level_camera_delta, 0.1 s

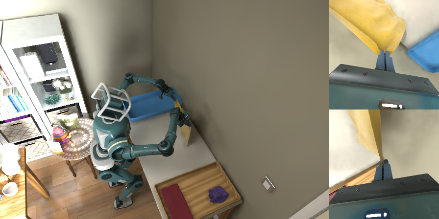R 252 1364 1108, 59 80 10, 71 -58 40, 2. L 142 1365 1383, 60 80 -3, -52 42 74, 2. Base. Camera 2451, 3 73 68, 100 -4 0

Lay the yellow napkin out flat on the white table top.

R487517494499500502498 L486515496499500502498 B500500500
